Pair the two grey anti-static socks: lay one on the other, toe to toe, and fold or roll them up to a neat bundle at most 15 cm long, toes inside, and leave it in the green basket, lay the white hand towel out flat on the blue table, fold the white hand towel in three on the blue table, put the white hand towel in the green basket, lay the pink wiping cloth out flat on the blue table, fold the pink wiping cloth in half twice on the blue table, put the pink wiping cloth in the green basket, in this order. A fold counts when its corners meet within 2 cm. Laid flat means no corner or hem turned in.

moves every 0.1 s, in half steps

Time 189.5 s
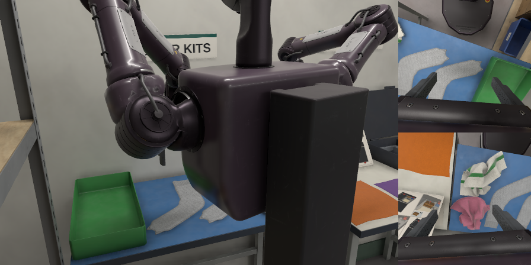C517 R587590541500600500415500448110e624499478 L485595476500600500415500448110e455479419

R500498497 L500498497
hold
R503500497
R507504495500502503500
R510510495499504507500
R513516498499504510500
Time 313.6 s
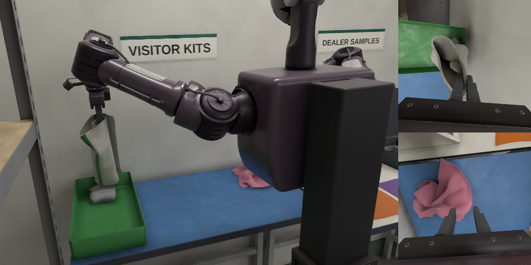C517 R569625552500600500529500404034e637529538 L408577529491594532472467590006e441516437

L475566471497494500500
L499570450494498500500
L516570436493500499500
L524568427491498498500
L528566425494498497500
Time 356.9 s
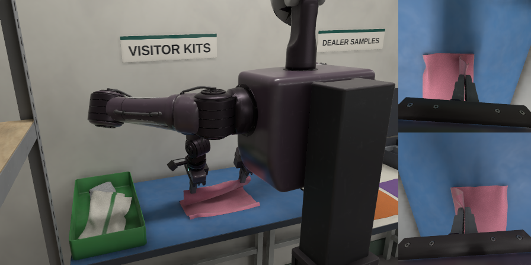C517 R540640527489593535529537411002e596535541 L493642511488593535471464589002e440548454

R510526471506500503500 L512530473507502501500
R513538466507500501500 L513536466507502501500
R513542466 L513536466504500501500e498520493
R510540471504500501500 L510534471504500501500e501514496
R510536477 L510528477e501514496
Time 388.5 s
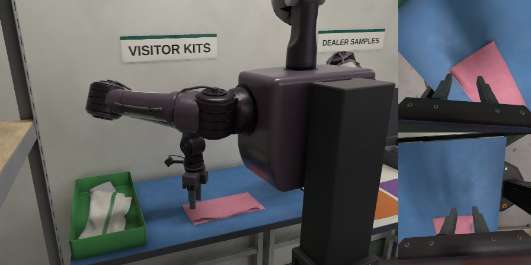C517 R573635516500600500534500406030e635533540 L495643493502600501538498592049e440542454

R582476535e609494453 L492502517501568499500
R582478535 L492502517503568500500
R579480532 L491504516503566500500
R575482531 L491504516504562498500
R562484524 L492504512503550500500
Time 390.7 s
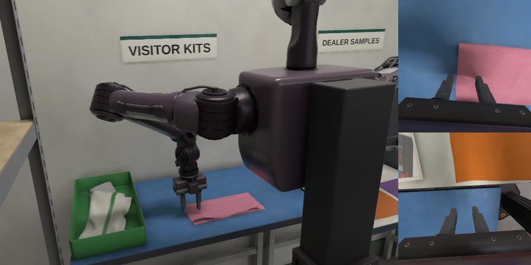C517 R601628529500600500534500406030e670538517 L491655499504600501593496535043e441545458

L500526497501500499494e501526499
L503512500e500514500
L506508500501500499493
L507508501
R499498501 L508508500500500497494
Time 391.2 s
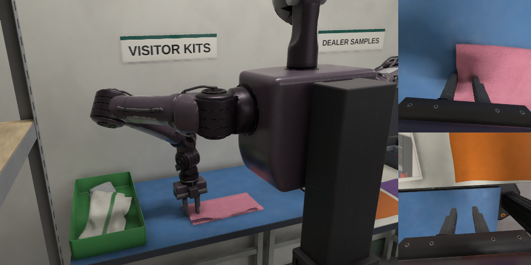C517 R601628528500600500534500406030e670537518 L492657499504600502593496535030e441548457

L511508502501500496500
L510508501501500496494
L513508501
L510508501501500496494
L513508501504500493500
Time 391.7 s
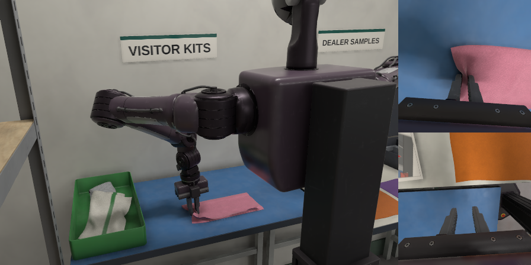C517 R601628529500600500534500406030e670537518 L494657500507600502593493535012e441549457

L508508500504500493496
L511508500502500491500
L513508501502500491497
L516508504
L519508504503500494500
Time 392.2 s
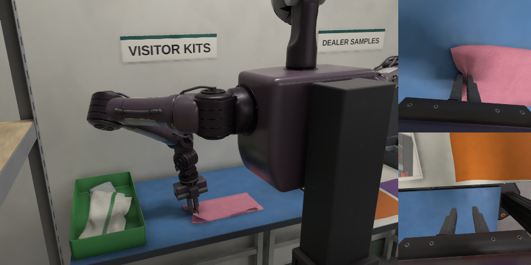C517 R601627528500600500534500406030e670537518 L494657500511599504593489535008e440549455

L520508505
L519508504
hold
hold
hold
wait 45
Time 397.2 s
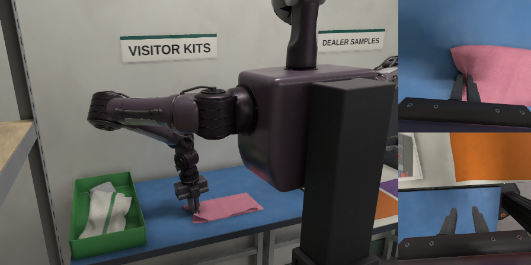C517 R601627528500600500534500406030e670537518 L494657500511599505593488535007e440549455

L514504502
L514500502
L508492500
L504486498
L500486497
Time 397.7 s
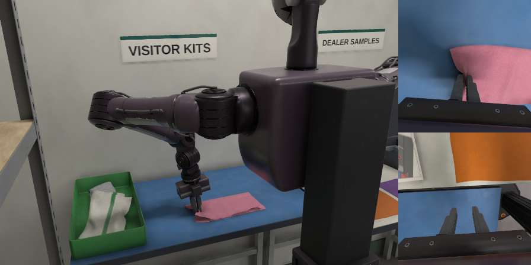C517 R601628529500600500534500406030e670537517 L497656501513599505593486535006e440549454

hold
L500500497500500500490
hold
hold
hold
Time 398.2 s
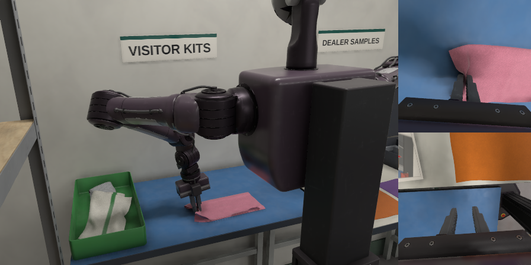C517 R601628529500600500534500406030e670537517 L496655501513599505593486535005e440549454

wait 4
L499500499
hold
L499500499
hold
hold
L510490501496500510500
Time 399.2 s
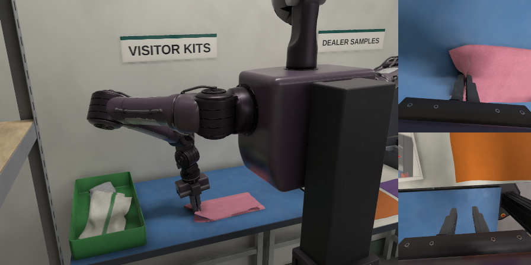C517 R601628529500600500534500406030e670537517 L496655500512599505593487535005e439549454

L523478508492500520500
L539460514490500526500
L550442516490500526500
L559428519492500523500e583448599
L564424519494500519500e595414588
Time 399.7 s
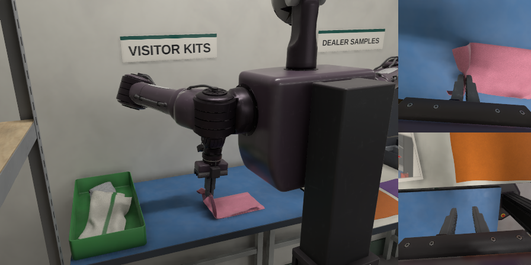C517 R601628529500600500534500406030e670537518 L509640506490599497593510535004e454541477

L567428519492502517500e609406576
L567440521492502517500e620414562
L566470523494500516500e629438552
L565502522494500516500e628470545
L560528520495500514500e613508539
